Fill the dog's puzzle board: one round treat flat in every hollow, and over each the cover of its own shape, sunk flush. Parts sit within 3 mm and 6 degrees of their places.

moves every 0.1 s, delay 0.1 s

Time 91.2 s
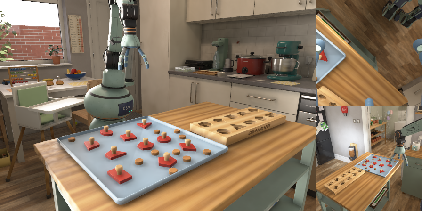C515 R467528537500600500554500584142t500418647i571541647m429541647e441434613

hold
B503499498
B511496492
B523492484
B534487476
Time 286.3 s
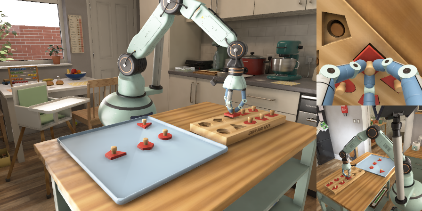C515 R582570489500600500565500576013t500486646i513507646m488508646e520458522

hold
hold
R500501500
R500502500
R499502500
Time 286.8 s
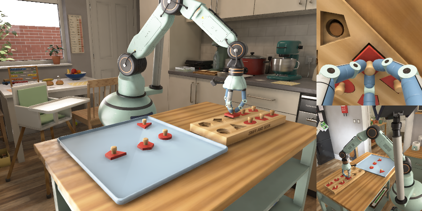C515 R583571489500600500565500576013t500486646i513507646m488508646e520458522

R499502500
R500501500
hold
hold
hold
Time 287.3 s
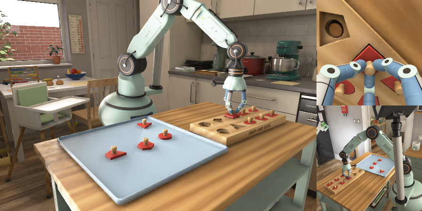C515 R583571489500600500565500576013t500486646i513507646m488508646e520458522

R500501501
R500502501
R500502501
R499503500
R499504500
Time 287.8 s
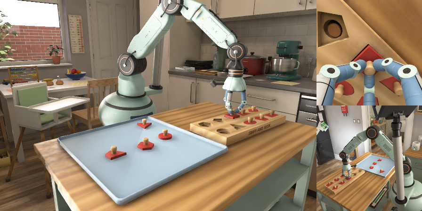C515 R583572489500600500565500576013t500486646i513507646m488508646e520458522

R499504501
R500504500
R500504500
R500503500
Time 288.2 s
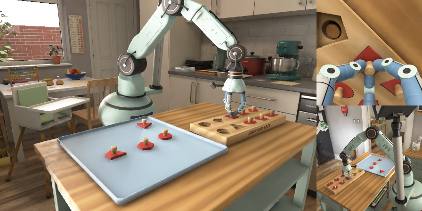C515 R582574489500600500565500576013t500486646i513507646m487508646e521459521

R500502500
hold
Rm513493493
hold
hold
R500500500
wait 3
Rt500506497i492495495m508495496
Rt500501499i499499499m501499499
Rt500498500i501501500m499501500
Rt500496500i503502500m497502500
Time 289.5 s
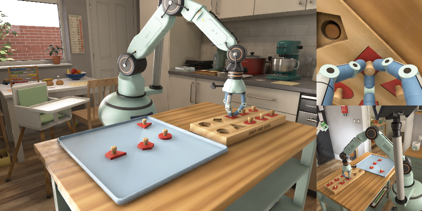C515 R582574489500600500565500576015t500485646i514508646m487508646e521459521

Rt500492500i507504500m493504500
Rt500491500i508505500m492504500
Rt500494500i505503500m495503500
hold
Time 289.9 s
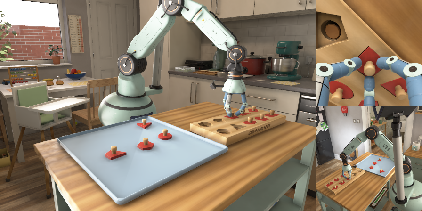C515 R582574489500600500565500576031t500477646i520512646m480512646e521459521

hold
hold
R500494500
R499488500
R496482497
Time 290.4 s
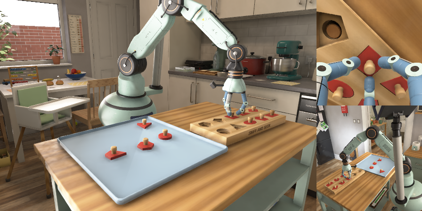C515 R582572489500600500565500576033t500475646i521512646m479513646e520458522

R490480492500499500500
R479483484
R468489477500498500500
R461494472500498500500
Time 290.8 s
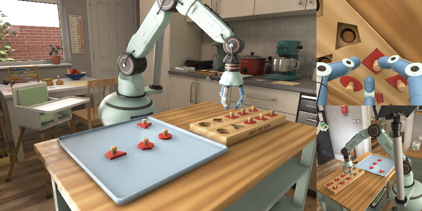C515 R573565483501600500564499577033t500475646i521512646m479513646e513453522

R458498471500498501500
R457500472499497501500
R456500473
R455501472500498500500
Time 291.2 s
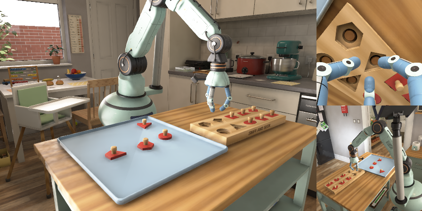C515 R557564472500600500561500579033t500475646i521512646m479513646e506450519

R455501470500497500500
R456501471
R456500472500498501500
R456500472500497501500
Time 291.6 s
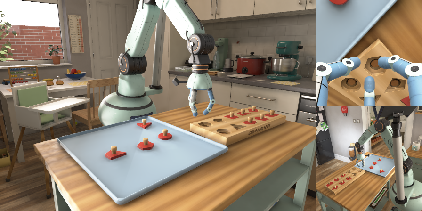C515 R535565458501600501558499581033t500475646i521512646m479513646e496448515

R456499472499498501500
R456499473499498501500
R456500473499498501500
R457501472500498501500
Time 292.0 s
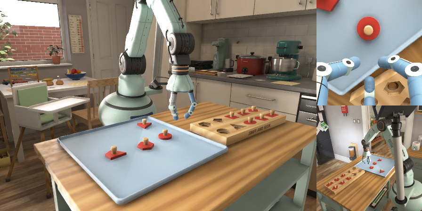C515 R516564446501600500555500583033t500475646i521512646m479513646e490449510

R458501471500498501500
R458500471500497500500
R456498472499497500500
R455498473499498501500
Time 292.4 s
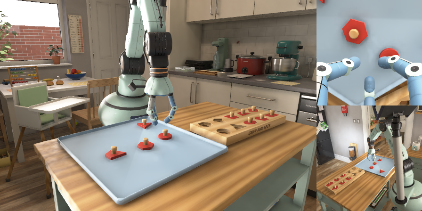C515 R496564433501600500552499586033t500475646i521512646m479513646e483452503

R456499474499498501500
R457502473500498501500
R458503473500498501500
R461506474499498500500
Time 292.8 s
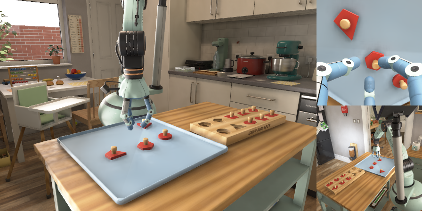C515 R480565423500600501549499587033t500475646i521512646m479513646e478455498

R467509478499498500500
R476514484
R486518489
R494516494
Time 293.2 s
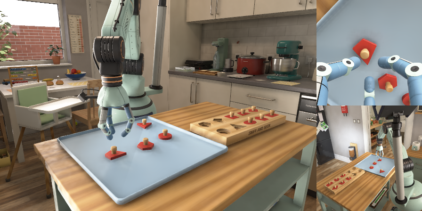C515 R467569415501600500547499588033t500475646i521512646m479513646e472461490

R498512497
R500507500
hold
hold
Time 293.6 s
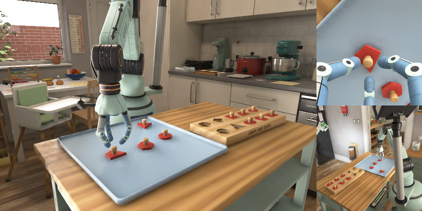C515 R466574414500600500547500588033t500475646i521512646m479513646e471464487

hold
R500504498
R500509497
R500511498
R501511500
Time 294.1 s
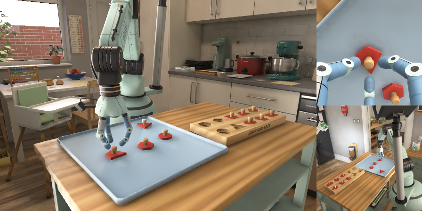C515 R466576413500600500547500588033t500475646i521512646m479513646e471465486

R501508500
R500505500
hold
hold
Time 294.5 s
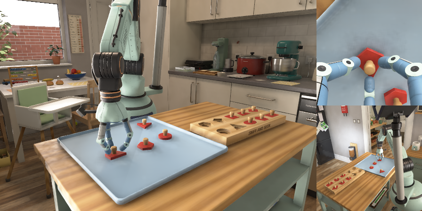C515 R466579413500600500547500588033t500475646i521512646m479513646e471467484

hold
Rt500504500i497498500m504497500
hold
Rt500504500
Rt500504500i497498500m504498500
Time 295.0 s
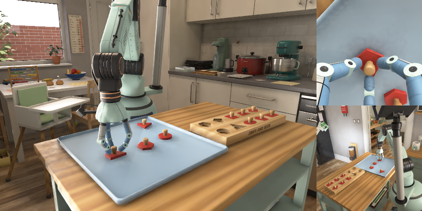C515 R466579413500600500547500588027t500479646i519511646m482510646e471467484

Rt500504500i497498500m504498500
Rt500504500m504498500
Rt500504500i497498500m504497500
Rt500504500i497498500m504497500
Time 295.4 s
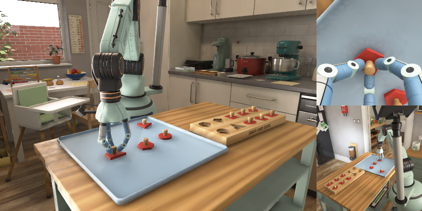C515 R466579413500600500547500588018t500483646i516509646m486508647e471467484

Rt500504500i497498500m504497500
Rt500502499i498499499m503498498
Rt500505497i493496496m508495495
Rt500509495i488493493m513493492
Rt500510495i487493493m513493492
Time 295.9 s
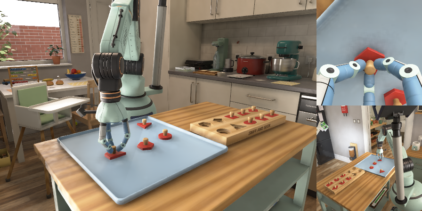C515 R466579413500600500547500588014t500485646i515508646m488507646e471467484

hold
hold
R500494500
R501487500
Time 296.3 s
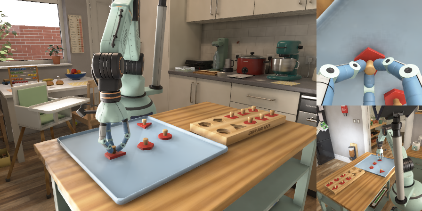C515 R466579413500600500547500588013t500486646i514508646m488507646e471467484

R500480500
R501475502
R509471507500502500500
R520471513501506500500
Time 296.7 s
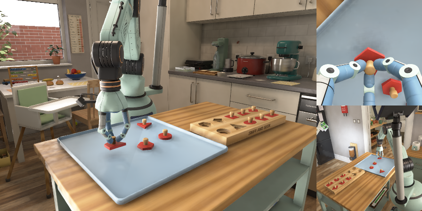C515 R467570414500600499548500588013t500486646i514508646m488507646e471463488

R531478519501510500500
R539487524500512500500
R542495527500513500500
R544499528501513500500
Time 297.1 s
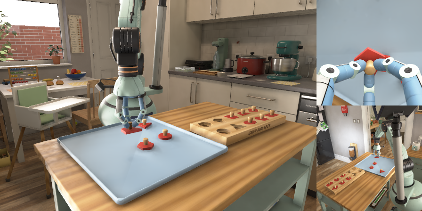C515 R484562424500600499563501578013t500486646i514508646m488507646e478454499

R542502526501513500500
R542503525500514499500
R541501525500513499500
R542499526501513500500
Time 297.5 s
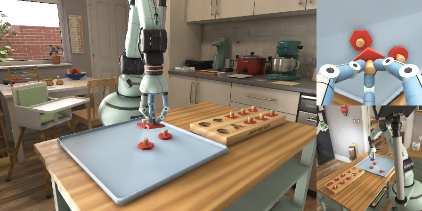C515 R500563434500600499576501566013t500486646i514508646m488507646e484451504

R541498526501514500500
R540497527500514499500
R542499528500513499500
R543501529501513499500
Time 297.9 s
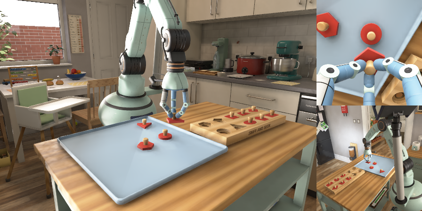C515 R520562447500600499588501547013t500486646i514508646m489506646e491448512

R541501528501513499500
R541499529500514500500
R541498528500514500500
R542498527501514499500
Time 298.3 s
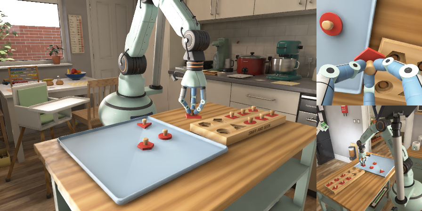C515 R536562458499600499595501530013t500486646i514508646m489506646e495448515

R542501526501513499500
R542503526500513499500
R539503525500512499500
R534504522501511499500
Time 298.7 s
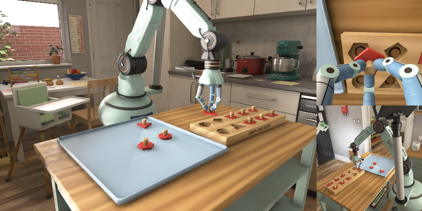C515 R555562470500600499599500510013t500486646i514508646m489506646e502449519

R525508517501508500500
R519511513500506500500
R511513507
R504512502500501499500
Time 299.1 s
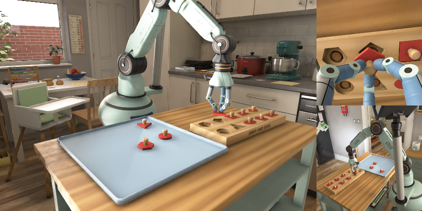C515 R565566477499600500600501499013t500486646i514508646m489506646e509452520

R500509500
R499505499
R500504500
R500503500i488492493m512494494
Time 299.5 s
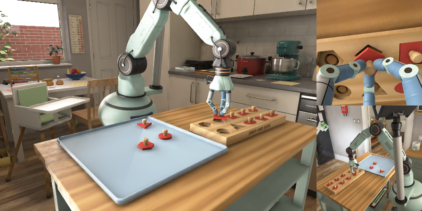C515 R565570477500600500600500498013t500486646i514508646m489506646e511453518

R500502500
R500502500
Rt500508496i490494495m510495495
Rt500506497i492495496m508497496
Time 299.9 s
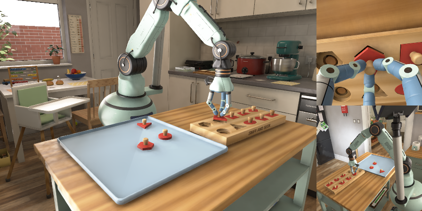C515 R565570477500600500600500499013t500486646i514508646m489507646e511454518

hold
hold
R500501499m508496496
R500502499500501500500
R499502500
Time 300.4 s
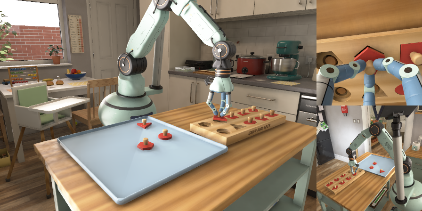C515 R565571476500600500600500498013t500486646i515508646m489507646e511454518

R499502500
hold
hold
hold
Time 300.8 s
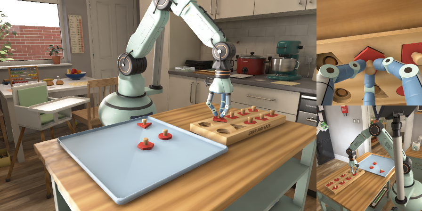C515 R565571476500600500600500498013t500486646i515508646m488507646e511454518

R501500500
hold
hold
hold
R500501501
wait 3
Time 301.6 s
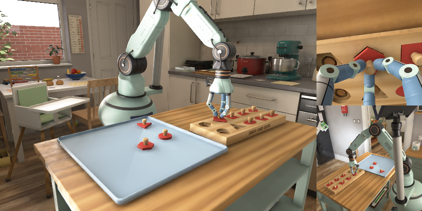C515 R565572477500600500600500498013t500486646i515508646m488507646e512454518

hold
R500501499
R500502499
R500503499
R500503500
R500503500
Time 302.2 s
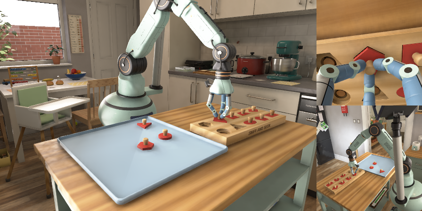C515 R565573476500600500600500498013t500486646i515508646m488507646e512455517

R500503500
R500503499m507495496
R500503499
R500502500
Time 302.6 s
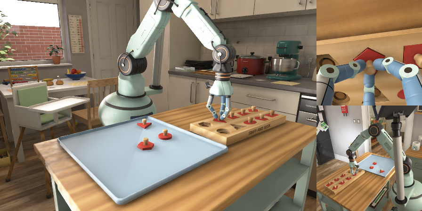C515 R565574476500600500600500498013t500486646i515508646m488507646e513455517

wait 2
Rt500503498i496498498m504498498
Rt500501500i499500500m501500500
Rt500498500i502501500m498501500
Rt500496500i504502500m496502500
Rt500492500i507504500m491505500
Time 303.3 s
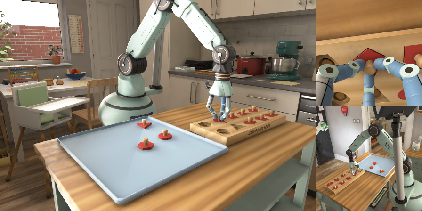C515 R565574476500600500600500498017t500484646i516508646m487507646e513455517

Rt500492500i506504500m492505500
Ri503502500
hold
hold
